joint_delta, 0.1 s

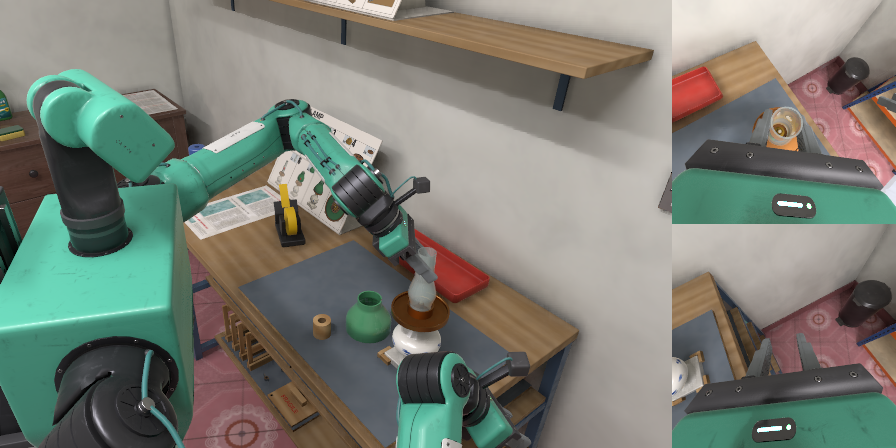R joints 47 45 -42 127 -146 93 52, 597 -222 168, 70 4 -71, 5 -100 0, 37. L joints 101 39 -90 123 62 -75 -110, 578 74 253, 63 -21 -75, -33 -95 0, 35. Torso joints 580. Camera 220 -636 821, 21 83 -52, 97 -24 1

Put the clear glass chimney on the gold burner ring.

L500500500500501500500537
